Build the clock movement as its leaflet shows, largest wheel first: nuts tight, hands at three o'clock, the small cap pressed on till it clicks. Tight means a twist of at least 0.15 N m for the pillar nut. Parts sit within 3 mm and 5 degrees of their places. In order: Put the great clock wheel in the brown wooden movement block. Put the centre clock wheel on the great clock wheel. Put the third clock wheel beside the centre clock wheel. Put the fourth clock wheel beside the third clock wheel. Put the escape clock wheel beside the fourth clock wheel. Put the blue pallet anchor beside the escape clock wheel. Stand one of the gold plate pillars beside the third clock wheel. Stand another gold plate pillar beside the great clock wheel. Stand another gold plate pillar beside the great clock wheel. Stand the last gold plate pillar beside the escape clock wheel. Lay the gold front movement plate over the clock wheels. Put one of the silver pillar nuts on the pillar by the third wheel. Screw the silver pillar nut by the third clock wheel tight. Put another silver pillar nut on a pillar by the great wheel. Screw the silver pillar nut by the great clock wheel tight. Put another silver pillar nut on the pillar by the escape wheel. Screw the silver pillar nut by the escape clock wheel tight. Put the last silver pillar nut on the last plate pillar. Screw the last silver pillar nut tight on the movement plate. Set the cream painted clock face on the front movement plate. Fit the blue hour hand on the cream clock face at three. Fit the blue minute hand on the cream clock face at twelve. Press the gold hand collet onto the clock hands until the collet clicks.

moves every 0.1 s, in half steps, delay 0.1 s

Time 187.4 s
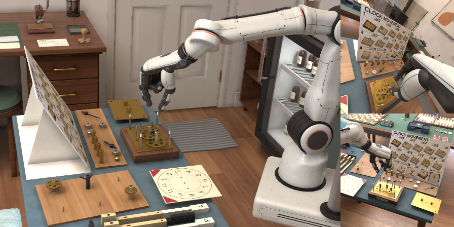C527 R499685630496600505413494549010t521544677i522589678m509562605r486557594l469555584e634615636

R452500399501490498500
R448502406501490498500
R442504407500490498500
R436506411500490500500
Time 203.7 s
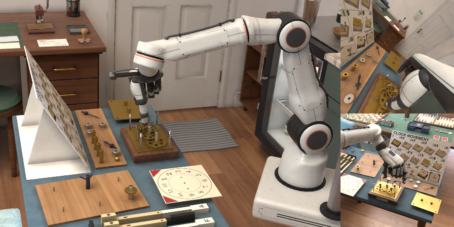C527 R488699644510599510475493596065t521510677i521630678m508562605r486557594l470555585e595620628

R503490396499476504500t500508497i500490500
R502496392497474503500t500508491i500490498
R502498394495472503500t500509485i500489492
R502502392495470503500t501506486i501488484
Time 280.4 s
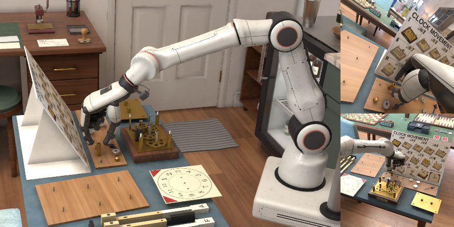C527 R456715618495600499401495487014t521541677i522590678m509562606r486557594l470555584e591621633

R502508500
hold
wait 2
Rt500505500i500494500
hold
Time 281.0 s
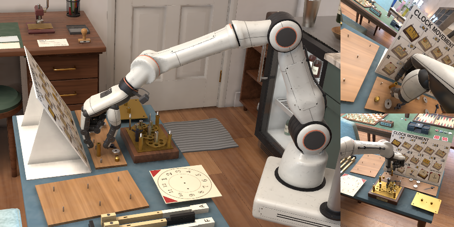C527 R456717618495600499401495487014t521541677i522590678m509562606r486557594l470555584e590622633

Rt500505500i500494500
Rt500504500i501494500
Rt500504500i501494500
Rt500504500i501493500
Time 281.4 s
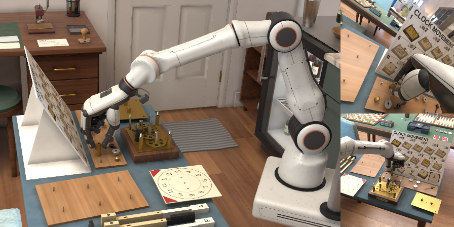C527 R456717618495600499401495487004t521547677i522583679m509562606r486557594l470555584e590622633

Rt500501500i500497500
Rt501504499i501494498m500500499r500500499
Rt501509497i502491496m500499495r500500496l501501497
Rt501512496i502489495l501501496
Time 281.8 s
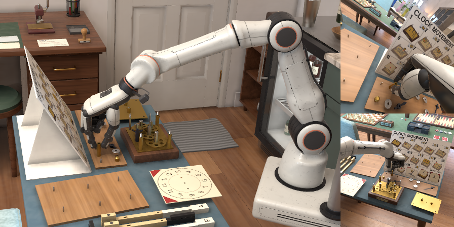C527 R456717618495600499401495487002t521548677i523580679m509562606r486557594l470555584e590622633

R502496501m500500495r500500496
R502490501t502512497i501489497m500500495r500500496l501501496
R502486501r500500496
R502482501m500500496r500501496l500501497
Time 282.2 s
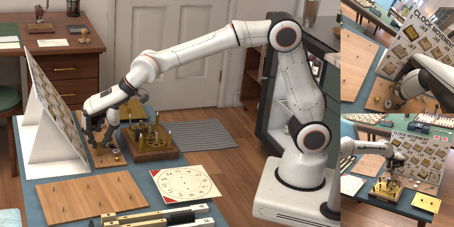C527 R456717618495600499401495487000t521550676i523579678m509562599r486557589l470556580e590622633

R502478501m500500496r500501496l500501497
R502472501
R502476501m500500496r499501496l500501497
Rm500500496l500501497
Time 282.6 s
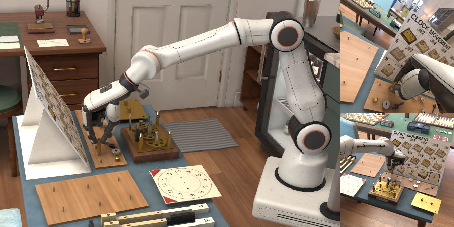C527 R456712618495600499401494487000t521550676i523579679m509562594r487558584l470558576e592621633

hold
Rm500501497r500502498l500501498
hold
R502492501
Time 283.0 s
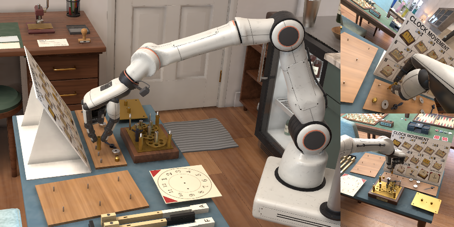C527 R456711618495600499401495487000t521550677i523579679m509563590r486559580l469559573e592621633

R502482501500496500500m500501499r499502499
R508466506500488500500
R513450517500478500500
R520442530500472500500
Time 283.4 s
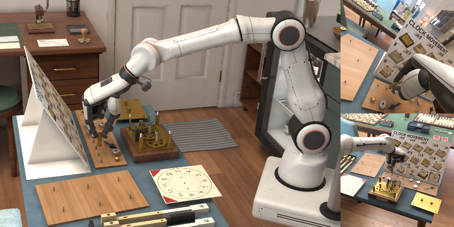C527 R457707619495600499402495480000t521550677i523579679m509564589r485561579l469560572e593621633

R526448539498470500500
R530454546498468499500
R533466549498466499500
R533474551498466499500
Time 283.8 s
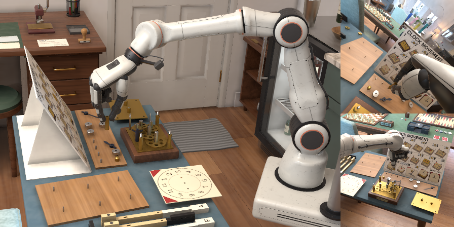C527 R462696627495600498409494458000t521550676i523579679m509564589r485561579l469560572e596619636

R536480555500466498500
R537484557500466498500
R539488558498466499500
R539494558499468496500
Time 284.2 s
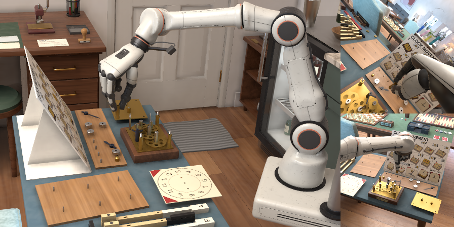C527 R470692638495600497423494436000t521550676i523579679m509564589r485561579l469560572e596620641

R539498558499470496500
R533502551499476496500
R524506537500484498500t504512496
R515508519499492496500
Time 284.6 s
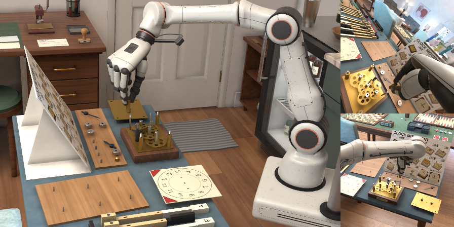C527 R477692649495600496436494423000t521550676i523579679m509564589r485561579l469560572e594621645

hold
R502500501
Rt502511497
hold
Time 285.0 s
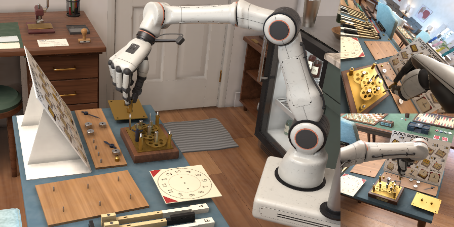C527 R478693651497600495439494421000t522550676i523579679m509564589r485561579l469560572e593622647

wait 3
R504498499
hold
R502498500
hold
hold
R502500501
R501504504
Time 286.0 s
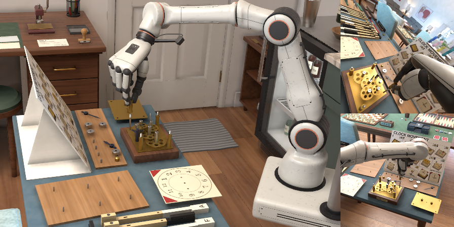C527 R478693651497600495439494421000t522550676i523579679m509564589r485561579l469560572e592622647

R501508504
R500508502
R502506501
R502504501
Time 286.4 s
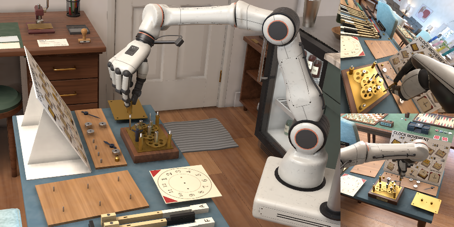C527 R478695652497600495439494421000t522550676i523579679m509564589r485561579l469560572e592622647

R502502501
hold
hold
R504498499t501511497
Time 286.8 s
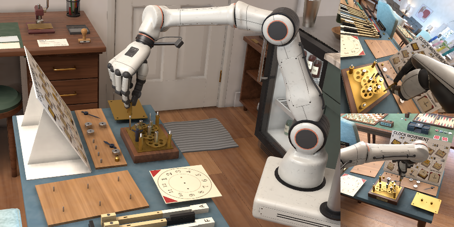C527 R478696652497600495439494421000t522550676i523579679m509564589r485561579l469560572e592622647

hold
R502500500
R502502500
hold
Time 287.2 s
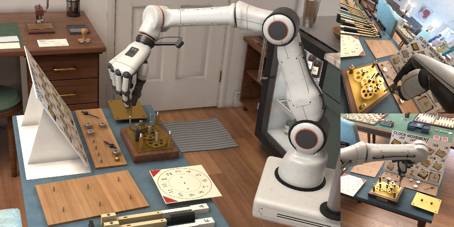C527 R478696652497600495439494421001t521550676i523578679m509564589r485561579l469560572e592622647

hold
R502498501
hold
R502500501
R502510500
R502520500
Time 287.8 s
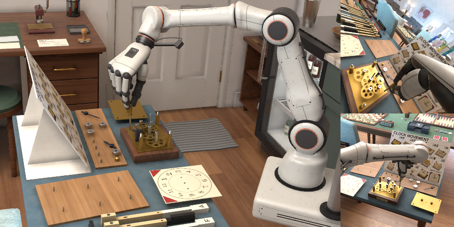C527 R478697652497600495439494421001t521549676i523578679m509564589r485561579l469560572e592622647

R502530500
R502534500
R502538500
R502538500
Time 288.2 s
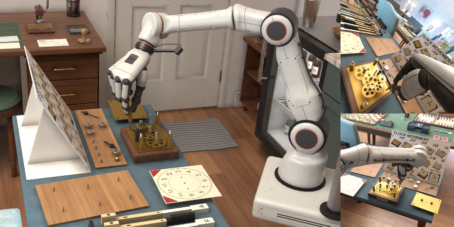C527 R478702652497600495439494421001t522549676i523578678m509564589r485561579l469560572e591622648

R502530500
R502522500
R502510500
R502502500
